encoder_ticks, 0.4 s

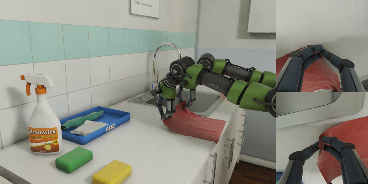R joints -12 28 79 -12 -63 -162, 713 -104 61, 10 2 -99, -99 7 -10, 0, tips 0 -7 143, 12 8 145, -12 7 145. L joints -8 30 77 12 -62 162, 721 108 61, 10 -2 -100, 91 -41 10, 0, tips 0 5 143, 12 -6 144, -12 -6 145. Torso joints 694. Base. Camera 331 908 381, 53 -81 -24, -84 -55 1
1906,2370,2944,1909,1333,208,0,0,-7,143,12,8,145,-12,7,145,1954,2384,2922,2181,1342,3896,0,0,5,143,12,-6,144,-12,-6,145,694,0,0,2048

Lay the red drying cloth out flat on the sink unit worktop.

1909,2390,2901,1913,1351,205,0,0,-2,141,12,4,144,-12,3,144,1957,2404,2880,2183,1357,3895,0,0,1,141,12,-5,144,-12,-2,143,694,0,0,2048
